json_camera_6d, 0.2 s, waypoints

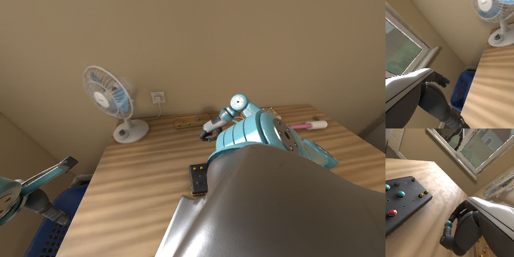R 80 59 625, -6 74 67, -99 5 -14, 5, tips 18 32 106, 18 60 108, 7 44 63. L -335 185 299, 0 75 67, 93 25 -28, 96, tips 15 12 123, 21 -106 124, 4 -106 125. Base. Head -68 42. Camera 563, 0 -75 -67
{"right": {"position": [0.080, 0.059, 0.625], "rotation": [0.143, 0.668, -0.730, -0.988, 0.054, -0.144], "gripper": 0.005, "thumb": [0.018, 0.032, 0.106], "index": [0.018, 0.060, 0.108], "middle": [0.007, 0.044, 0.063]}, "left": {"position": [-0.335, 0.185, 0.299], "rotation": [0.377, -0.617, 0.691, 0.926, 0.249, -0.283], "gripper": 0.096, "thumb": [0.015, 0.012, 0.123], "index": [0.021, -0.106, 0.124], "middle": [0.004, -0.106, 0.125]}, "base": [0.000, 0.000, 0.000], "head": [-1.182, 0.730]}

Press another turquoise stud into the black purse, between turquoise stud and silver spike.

{"right": {"position": [0.093, 0.093, 0.592], "rotation": [0.304, 0.631, -0.714, -0.951, 0.158, -0.266], "gripper": 0.000, "thumb": [0.019, 0.037, 0.103], "index": [0.019, 0.055, 0.105], "middle": [0.007, 0.044, 0.063]}, "left": {"position": [-0.335, 0.185, 0.299], "rotation": [0.378, -0.617, 0.691, 0.926, 0.248, -0.285], "gripper": 0.096, "thumb": [0.015, 0.012, 0.123], "index": [0.021, -0.106, 0.124], "middle": [0.004, -0.106, 0.125]}, "base": [0.000, 0.000, 0.000], "head": [-1.180, 0.731]}
